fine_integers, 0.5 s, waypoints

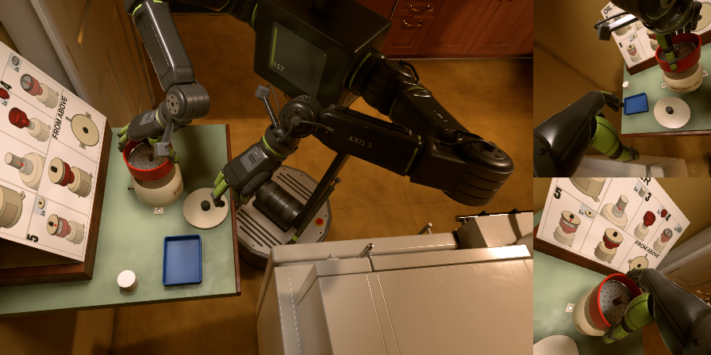R 488 -101 165, -1 -2 -100, 49 -87 2, 96, tips 15 -10 124, 22 114 119, 4 112 124, -13 106 121, -28 101 104. L 433 136 214, 1 0 -100, -95 32 -1, 83, tips 15 3 124, 24 -96 125, 7 -96 125, -10 -40 66, -22 -39 60. Base. Camera 716 389 879, -44 -30 -85, -66 74 8
48796,-10123,16491,30194,7928,-236,9600,1478,-1026,12354,2159,11416,11916,367,11191,12382,-1333,10635,12123,-2763,10108,10400,43287,13559,21438,-18253,25414,-95,8350,1465,264,12430,2392,-9610,12518,658,-9561,12545,-1022,-4008,6620,-2173,-3867,5969,0,0,0

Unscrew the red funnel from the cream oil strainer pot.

48320,-10571,16346,21856,22657,-81,9317,1237,2142,12752,2010,9925,12414,497,9633,12659,-1249,9849,12333,-2833,10416,10191,43341,13506,21414,-18255,25408,-78,8333,1473,256,12433,2389,-9627,12515,654,-9578,12545,-1027,-4003,6611,-2148,-3863,5974,-20,7,2
